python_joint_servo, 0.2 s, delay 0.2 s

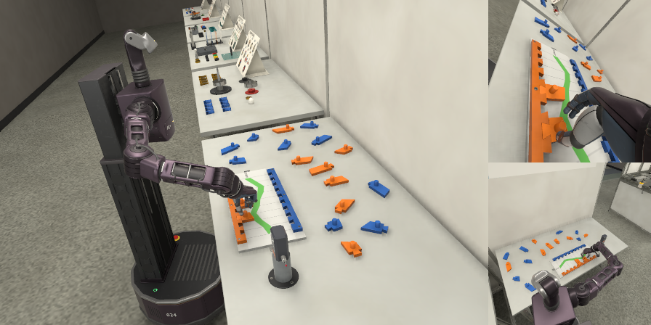R joints 75 76 -88 74 128 -65 -79, 455 -401 42, 1 2 -100, 45 89 2, 30, tips 12 18 105, 20 60 106, 6 61 106, -8 34 55, -18 32 50. Torso joints 604. Base. Camera 654 -1420 773, -15 87 -47, 99 10 -13
arm.servo_j([1.302, 1.328, -1.533, 1.288, 2.242, -1.129, -1.378])
arm.gripper.move(0.030)
arm.move_thumb(0.012, 0.018, 0.105)
arm.move_index(0.020, 0.060, 0.106)
arm.move_middle(0.006, 0.061, 0.106)
arm.move_ring(-0.008, 0.034, 0.055)
arm.move_little(-0.018, 0.032, 0.050)
torso.move(0.604)
base.move(0.000, 0.000, 0.000)

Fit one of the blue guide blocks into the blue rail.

arm.servo_j([1.426, 1.371, -1.620, 1.646, 2.130, -1.024, -1.133])
arm.move_ring(-0.008, 0.034, 0.056)
arm.move_little(-0.017, 0.033, 0.050)
